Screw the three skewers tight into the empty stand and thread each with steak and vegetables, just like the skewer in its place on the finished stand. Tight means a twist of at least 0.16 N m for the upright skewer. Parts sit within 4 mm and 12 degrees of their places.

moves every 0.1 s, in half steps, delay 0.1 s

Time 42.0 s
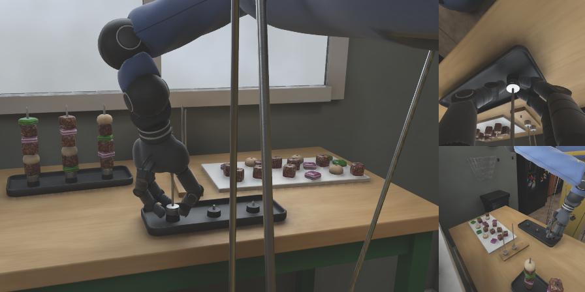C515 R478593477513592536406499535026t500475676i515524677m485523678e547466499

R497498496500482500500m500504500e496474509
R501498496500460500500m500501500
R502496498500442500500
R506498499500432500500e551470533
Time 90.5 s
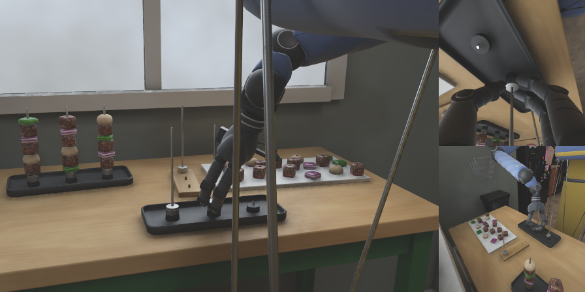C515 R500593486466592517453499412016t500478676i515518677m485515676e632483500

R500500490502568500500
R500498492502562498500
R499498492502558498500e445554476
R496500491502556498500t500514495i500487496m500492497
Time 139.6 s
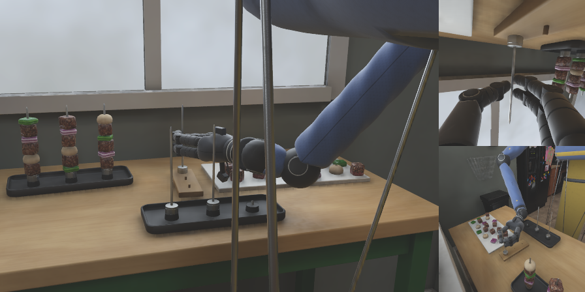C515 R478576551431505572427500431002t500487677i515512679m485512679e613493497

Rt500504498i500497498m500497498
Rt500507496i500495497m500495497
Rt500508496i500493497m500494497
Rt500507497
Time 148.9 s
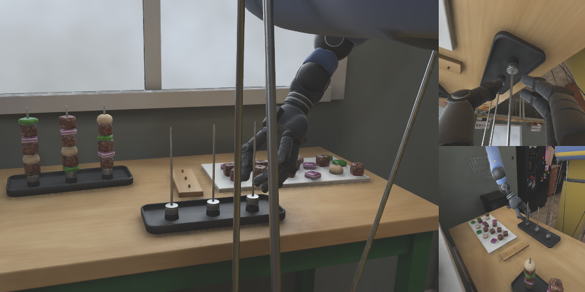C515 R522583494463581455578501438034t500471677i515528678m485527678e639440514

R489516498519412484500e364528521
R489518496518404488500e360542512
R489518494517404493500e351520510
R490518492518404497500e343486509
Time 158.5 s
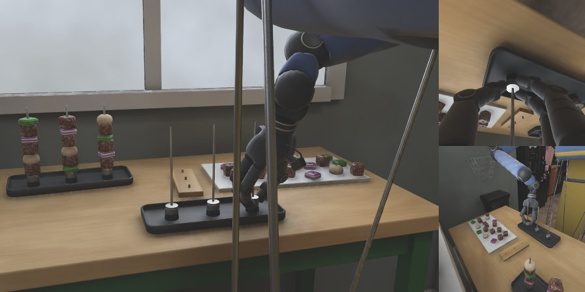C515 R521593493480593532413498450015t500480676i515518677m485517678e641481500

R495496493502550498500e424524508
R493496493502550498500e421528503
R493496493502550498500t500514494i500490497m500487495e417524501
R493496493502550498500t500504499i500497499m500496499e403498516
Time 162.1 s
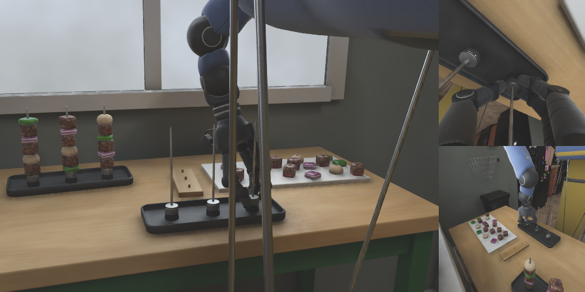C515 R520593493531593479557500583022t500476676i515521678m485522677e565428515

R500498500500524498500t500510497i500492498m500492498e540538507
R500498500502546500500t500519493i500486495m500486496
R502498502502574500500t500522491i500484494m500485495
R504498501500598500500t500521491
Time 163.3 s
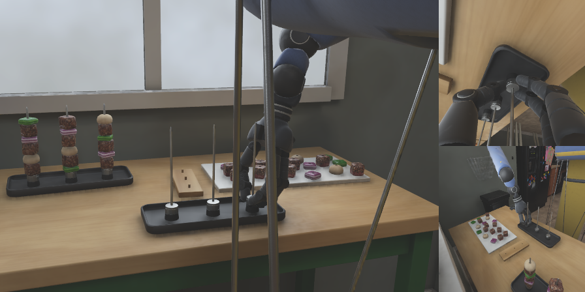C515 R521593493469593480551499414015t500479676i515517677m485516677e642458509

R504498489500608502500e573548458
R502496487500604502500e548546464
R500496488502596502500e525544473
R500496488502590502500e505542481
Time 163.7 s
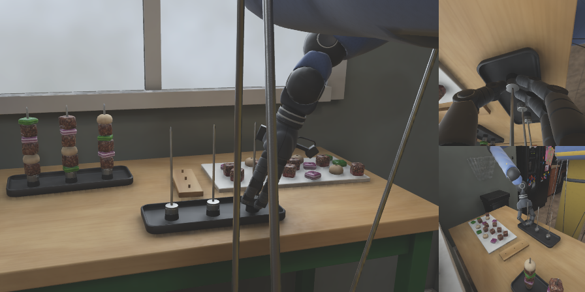C515 R521593493464593508476499403015t500479676i515517677m485516677e651468502

R498496488502584502500e487542486
R498496490502574502500e474540491
R496496491502566500500m500487495e465538496
R496496491502562500500e453540497
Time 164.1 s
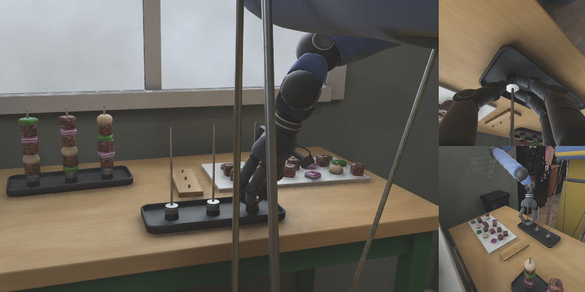C515 R521593493473593527428499431015t500480676i515518677m485517677e646476500

R496496491502560500500e444540496
R497496493502558500500e436540496
R495496493502556498500e428542495
R495496493502556498500e418540497
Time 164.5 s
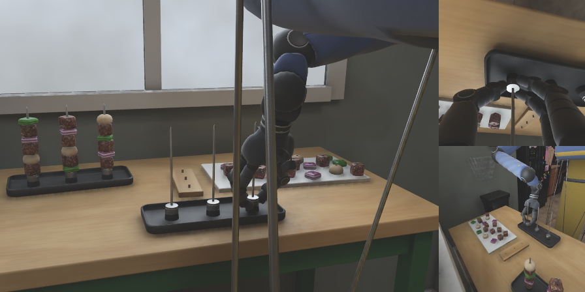C515 R521593493486593535405498467015t500480676i515518677m485517677e634485499

R493496493502556498500t500511496i500492497m500492497e408522507
R493496493502554498500t500501500i500499500m500499500e395488524
R493496495502542498500t500499500i500501500m500501500e406466532
R495496497501522496500t500497500i500503500m500502500
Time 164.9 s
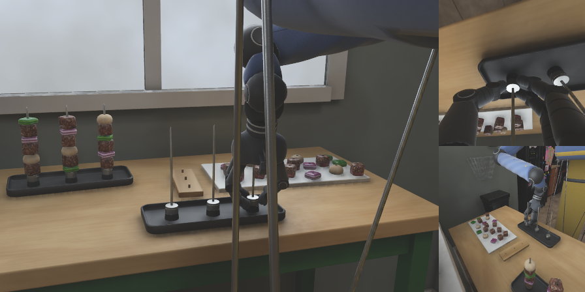C515 R521593493500593538400498504017t500478677i515518677m485518678e616484503

Rt500497499i500504500m500504500
Rt500494500i500508501m500508500
Rt500494500i500508501m500508500
R497498496500498500500t500496500i500505500
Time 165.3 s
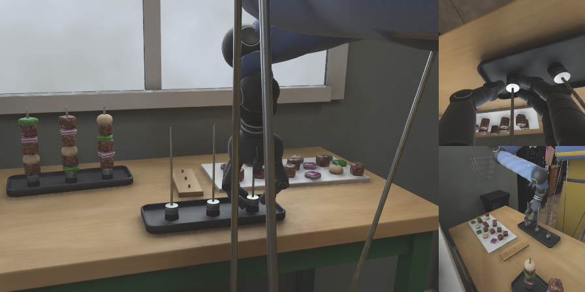C515 R521593493502593538400500507030t500473676i515525678m485525678e612483504

R497498496500482500500i500502500e522476510
R501498496500458500500m500501500
R504496497500446500500e581466509
R506496497500444502500
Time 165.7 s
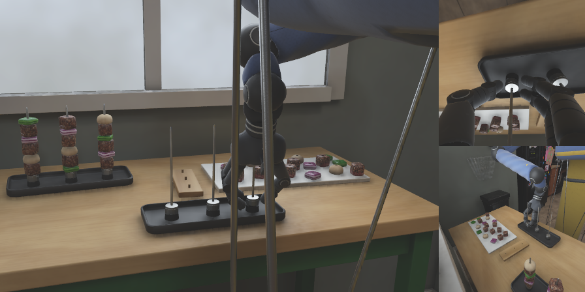C515 R521593492493593537402500481034t500471676i515527678m485528678e620478505

R502494500500444502500
R502496498498442502500e582458503
R500498498498440502500
R502496500498438502500
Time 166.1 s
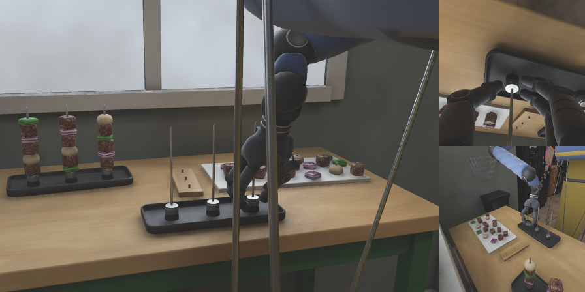C515 R521593492479593531418501442034t500471676i515527678m485528678e635470506

R504496499498436502500e565454500
R502496502498432502500
R500496502498424502500
R501496504498418502500e534456506
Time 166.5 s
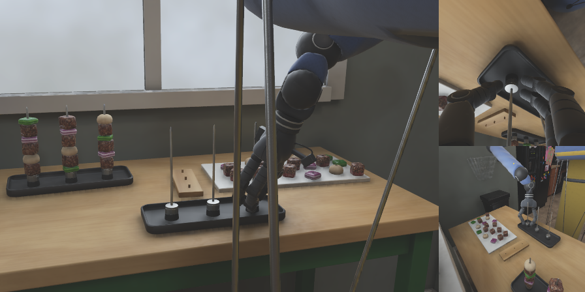C515 R521593493467593516458500409034t500471676i515527678m485528678e644462507

R501496504498412502500
R501496504498404502500e493450518
R499498504498398502500
R497498505498392500500e435448533
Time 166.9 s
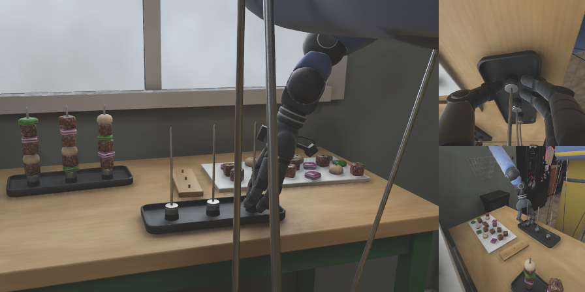C515 R521593493463592490527500404034t500471676i515527678m485528678e642451511

R496496503500390500500
R494494503500388500500e381444537
R494496501500390498500
R492494501500394498500
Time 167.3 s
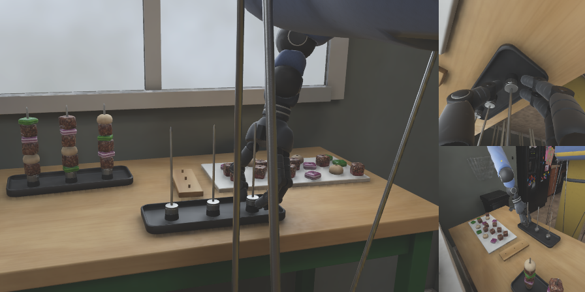C515 R521594493482592466589501455034t500471676i515527678m485528678e618440518

R492494500500398498500
R493496497500400498500e332454503
R493498495502400498500
R493496495502400498500
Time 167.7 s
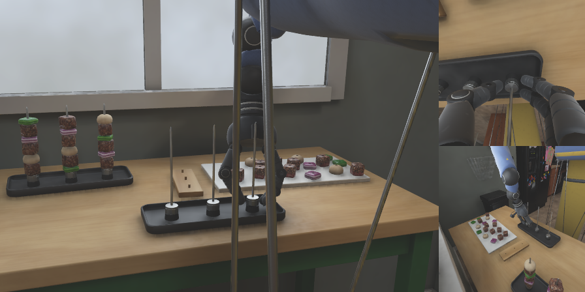C515 R521593493510593463596501528034t500471676i515527678m485528678e586430519

R495496495502400498500t500501500i500499500m500499500
R495496495502414498500t500509500i500491500m500490500e374478471
R497496494502434498500t500502500i500498500m500498500e431506480
R499498496502462498500e480524492
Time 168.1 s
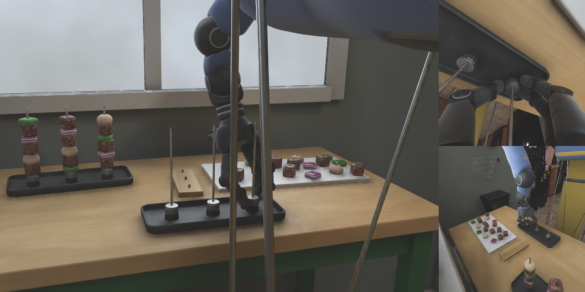C515 R520593493530593477561500579024t500476676i515522678m485522678e562424515

R502500498502490498500t500504500i500495500m500495500
R502498500500516498500t500499500i500496500m500495500e538536507
R500498498500538500500e580562515
R502498500500554500500t500502500m500499500e611574516
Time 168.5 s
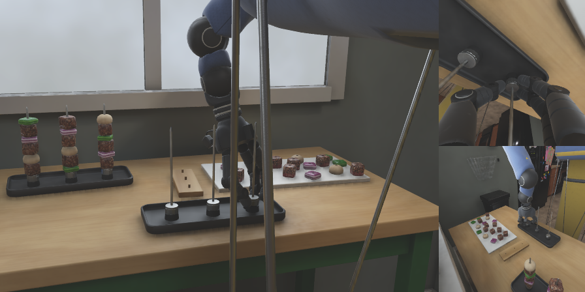C515 R520593493528592475567500574022t500475676i515520678m485519678e571432516

R504498499500564500500t500511497i500494498m500494498
R506500499500570500500t500519494i500488496m500488496
R504498499500582500500t500521491i500485494m500486494
R506498499500598500500i500485494
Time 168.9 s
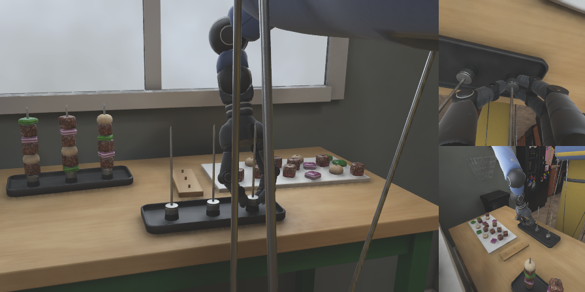C515 R521593493512593464596499529016t500478676i515518677m485516677e595443518

R508498499500610500500t500521491i500484494m500488495
R509498496500612502500
R509498494500612502500
R507496493498612502500e641550457
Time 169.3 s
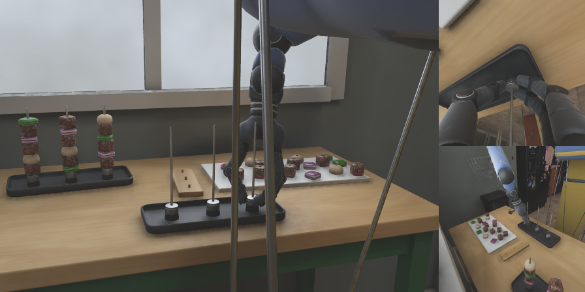C515 R521593493482593468586499449015t500479676i515518677m485515676e629455513

R507496493498612502500e624544454
R504498491500612502500e607546451
R504498489500610502500e583548454
R504498489500606502500e558544461
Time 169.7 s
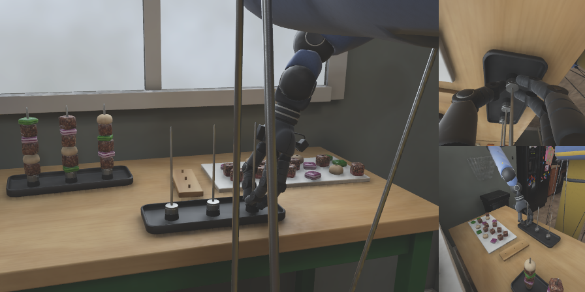C515 R521593493464593492520499402015t500479676i515518677m485515677e650464504

R502498487502600502500e533544469
R500498488502590502500e512542477
R500498488500584502500e493542483
R498498488500576500500
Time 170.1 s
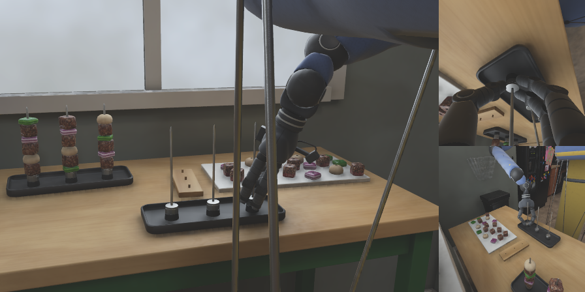C515 R521593493466593517452499412015t500479676i515517677m485516677e652473499

R498496490502568500500
R496498491502564500500
R496498491502560500500
R496496491502556500500e436526506
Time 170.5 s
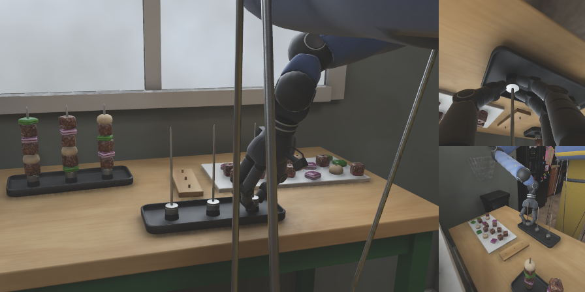C515 R521593493478593531416498445015t500480676i515518677m485517677e643483498

R497498493502552498500e425518512
R495498493502550498500e423526504
R495496493502550498500t500518493i500485495e422532498
R495498493502550498500t500509497i500493498m500493498e410514509
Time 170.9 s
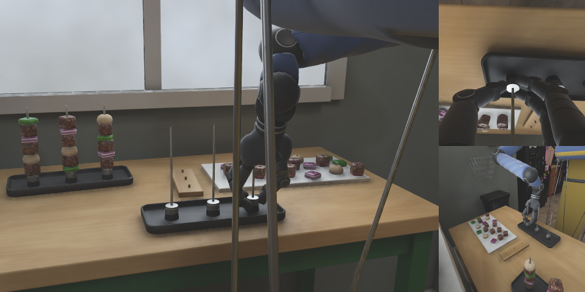C515 R521593493491593537402498481015t500480676i515518677m485517677e629488499

R493498493502550498500t500499500i500499500m500499500e395480528
R495498495501536496500t500498500i500502500m500502500e414466530
R497498494501512496500t500497500i500503500m500503500
R499498496500488498500t500497500i500504500m500504500
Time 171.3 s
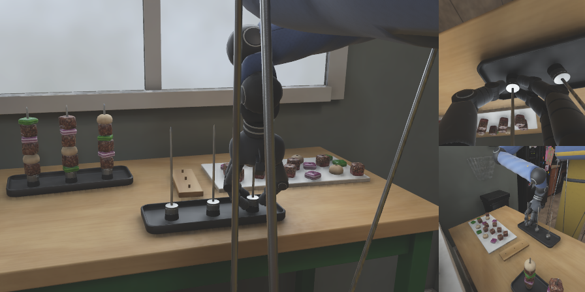C515 R521594492500592538400499503021t500476676i515520677m485520678e614484503

R502496498500466498500t500494500i500507500m500508500e548484505
R502496498500452500500
R502496498500446500500t500497500
R502496498500444502500t500499500i500502501e582460505
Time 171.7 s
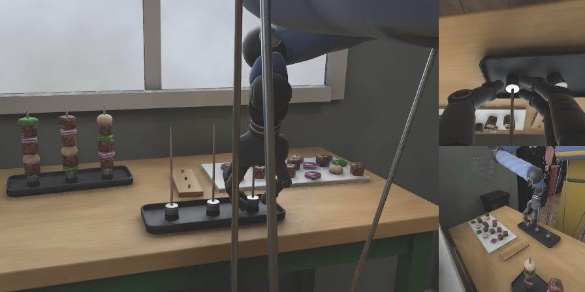C515 R521594492490593537404500473032t500471676i515526677m485527678e626480504

R500494498500442502500
R500496498498440502500
R500496498498438502500
R502496500498436502500
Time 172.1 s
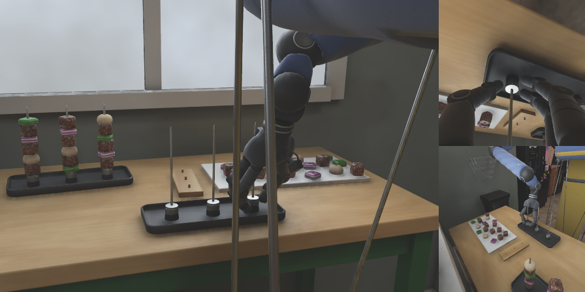C515 R521594492476593529424501435033t500471676i515527678m485527678e639471505

R502496500498432502500e557456501
R500494502499426504500
R498496502498420502500e532452508
R499496504498414502500
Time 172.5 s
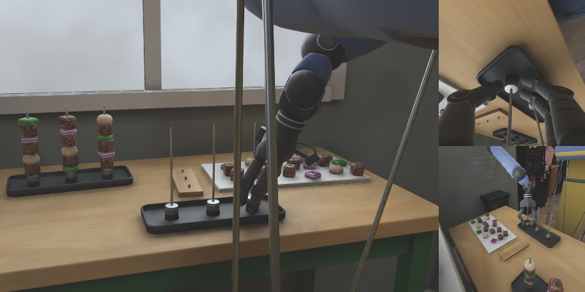C515 R521594492465593512469500405033t500471676i515527678m485527678e647462506

R496496503498406502500
R498498502498398500500e470452526
R497496505498392500500
R493494505498390500500e412444539
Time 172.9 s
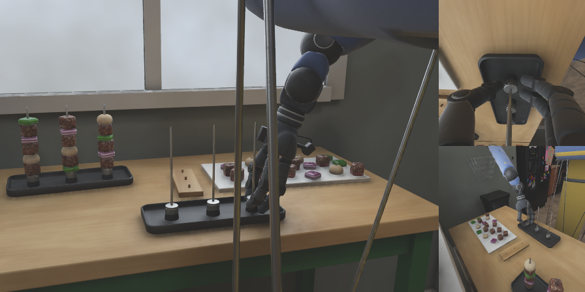C515 R521594493466593484542500409033t500471676i515527678m485527678e641452511

R493496503500388500500e383444540
R493496503500388500500e362448536
R494494501500390498500e349448528
R492492500500392498500
